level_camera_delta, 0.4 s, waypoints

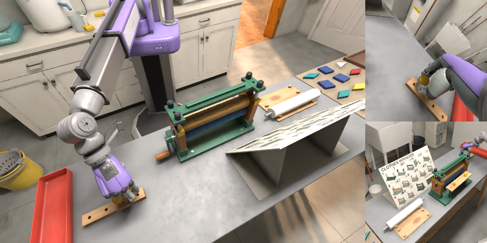R -193 494 170, 0 100 0, 64 0 -77, 25, tips 15 26 122, 24 65 123, 6 67 123, -8 28 64, -17 31 56. Base. Camera 586, -6 76 65, 100 7 0

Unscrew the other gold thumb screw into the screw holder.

R499504499500498500485t502517495i498490498m500493498r500500500l501500501 B500499500
